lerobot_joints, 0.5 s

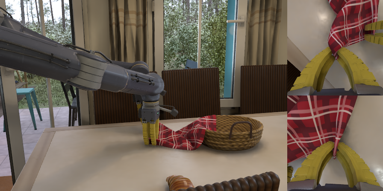R joints 69 -12 -94 39 -130 88 49, 657 128 777, 0 0 -100, -37 -93 0, 2. L joints 55 40 -65 80 -136 87 -13, 665 274 809, 12 -21 -97, -38 -91 15, 0. Camera 503 -939 1225, 11 97 -22, 99 -12 -2
{"right_j1.pos": 68.5, "right_j2.pos": -11.5, "right_j3.pos": -93.9, "right_j4.pos": 39.5, "right_j5.pos": -130.1, "right_j6.pos": 88.5, "right_j7.pos": 49.4, "right_grip.pos": 2, "left_j1.pos": 54.7, "left_j2.pos": 39.8, "left_j3.pos": -65.2, "left_j4.pos": 80.5, "left_j5.pos": -135.8, "left_j6.pos": 87.3, "left_j7.pos": -12.8, "left_grip.pos": 0}

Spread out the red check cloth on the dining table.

{"right_j1.pos": 68.4, "right_j2.pos": -11.6, "right_j3.pos": -93.9, "right_j4.pos": 39.1, "right_j5.pos": -130.0, "right_j6.pos": 88.3, "right_j7.pos": 49.3, "right_grip.pos": 0, "left_j1.pos": 54.7, "left_j2.pos": 39.8, "left_j3.pos": -65.2, "left_j4.pos": 80.5, "left_j5.pos": -135.8, "left_j6.pos": 87.3, "left_j7.pos": -12.8, "left_grip.pos": 0}
